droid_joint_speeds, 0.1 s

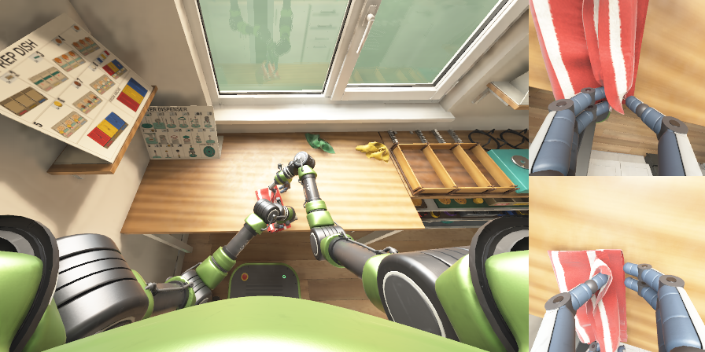R joints -5 16 77 -131 100 -95, 530 -73 809, -5 16 -99, 28 -95 -17, 21, tips 0 -21 145, 12 17 146, -12 17 146. L joints -43 -6 105 -154 62 -38, 353 -97 813, 2 -9 -100, 24 -97 9, 21, tips 0 21 145, 12 -19 146, -12 -16 146. Torso joints 648. Base. Head 0 58. Camera 102 -1 1640, 53 0 -85, 0 -100 0

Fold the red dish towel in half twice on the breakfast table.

[-0.03, 0.02, 0.00, -0.18, 0.00, 0.04, 0.71, 0.000, 0.000, 0.000, 0.000, -0.015, -0.008, 0.000, -0.015, -0.007, 0.05, -0.03, -0.05, 0.29, -0.25, -0.20, 0.71, 0.000, -0.009, -0.007, 0.000, 0.014, 0.001, 0.000, 0.010, -0.006, 0.000, 0.000, 0.000, 0.00, 0.00, 0.00]
